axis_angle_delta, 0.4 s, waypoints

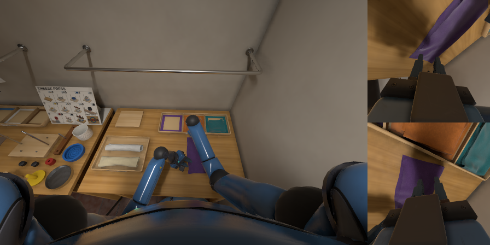R 534 -112 70, 10 -22 -97, 50 -83 24, 29. L 357 -35 66, 5 -62 -78, 50 -66 56, 29. Base. Camera 104 -2 832, 59 -2 -80, -3 -100 0

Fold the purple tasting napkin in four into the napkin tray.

right position: -2.2 -2.3 0.1; rotation: 0.27 0.10 0.96 20.7; gripper: 3.7
left position: 2.2 -0.5 0.1; rotation: 0.15 0.54 0.83 20.3; gripper: 3.7
base: 0.0 0.0 0.0
